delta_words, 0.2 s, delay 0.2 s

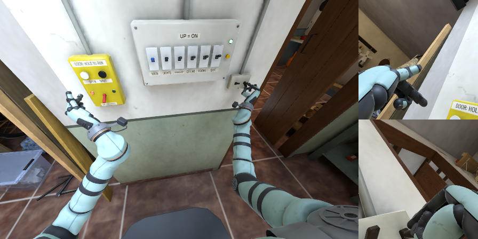R 358 299 577, -12 -26 96, 84 -54 -4, 0, tips 18 37 67, 15 40 105, 5 37 62. L -313 222 331, -29 -22 93, 75 56 36, 0, tips 42 -74 76, 13 -46 106, 5 -37 62. Camera 1500, 0 69 72, 100 0 0

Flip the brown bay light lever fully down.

R left 2 up 1 near 2 tipaway 0t501500500i500499500m500500500 L right 0 tipaway 0t485534491i497505498m500500501
